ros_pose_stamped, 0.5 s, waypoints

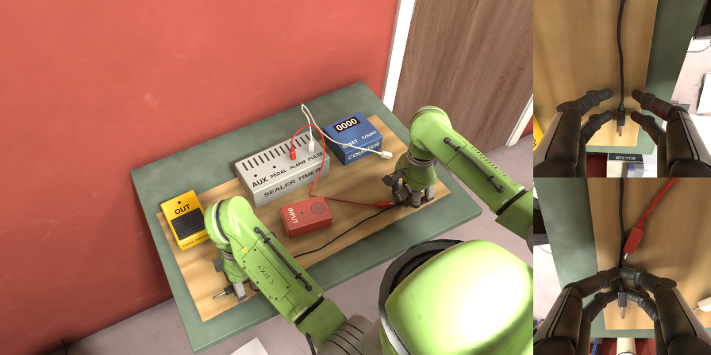R 444 -155 21, 1 0 -100, 100 -1 1, 0, tips 18 -9 144, 18 4 142, -18 11 144, -18 -12 144. L 448 303 28, 0 5 -100, -100 0 0, 25, tips 18 20 147, 18 -21 147, -18 -21 146, -18 21 146. Base. Camera 25 379 956, 56 -23 -80, -47 -88 -8
right_pose: {position: {x: 0.4438, y: -0.1547, z: 0.0211}, orientation: {x: 0.710, y: 0.704, z: 0.002, w: 0.002}}
right_gripper: {position: 0.0000}
right_thumb: {thumb_x: 0.0183, thumb_y: -0.0089, thumb_z: 0.1436}
right_index: {index_x: 0.0184, index_y: 0.0036, index_z: 0.1417}
right_middle: {middle_x: -0.0184, middle_y: 0.0111, middle_z: 0.1441}
right_ring: {ring_x: -0.0184, ring_y: -0.0122, ring_z: 0.1441}
left_pose: {position: {x: 0.4480, y: 0.3029, z: 0.0280}, orientation: {x: -0.707, y: 0.707, z: 0.020, w: 0.017}}
left_gripper: {position: 0.0251}
left_thumb: {thumb_x: 0.0181, thumb_y: 0.0204, thumb_z: 0.1467}
left_index: {index_x: 0.0184, index_y: -0.0207, index_z: 0.1466}
left_middle: {middle_x: -0.0184, middle_y: -0.0210, middle_z: 0.1464}
left_ring: {ring_x: -0.0184, ring_y: 0.0210, ring_z: 0.1464}
base: {forward: 0.0000, left: 0.0000, turn_left: 0.000}

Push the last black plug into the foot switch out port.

right_pose: {position: {x: 0.4441, y: -0.1547, z: 0.0199}, orientation: {x: 0.710, y: 0.705, z: 0.003, w: 0.001}}
right_thumb: {thumb_x: 0.0183, thumb_y: 0.0117, thumb_z: 0.1316}
right_index: {index_x: 0.0184, index_y: -0.0221, index_z: 0.1252}
right_middle: {middle_x: -0.0184, middle_y: -0.0230, middle_z: 0.1235}
right_ring: {ring_x: -0.0184, ring_y: 0.0221, ring_z: 0.1235}
left_pose: {position: {x: 0.4485, y: 0.3041, z: 0.0217}, orientation: {x: -0.707, y: 0.706, z: 0.020, w: 0.018}}
left_gripper: {position: 0.0252}
left_thumb: {thumb_x: 0.0181, thumb_y: 0.0206, thumb_z: 0.1467}
left_index: {index_x: 0.0184, index_y: -0.0211, index_z: 0.1467}
left_middle: {middle_x: -0.0184, middle_y: -0.0213, middle_z: 0.1465}
left_ring: {ring_x: -0.0184, ring_y: 0.0214, ring_z: 0.1465}
base: {forward: 0.0001, left: 0.0000, turn_left: 0.000}
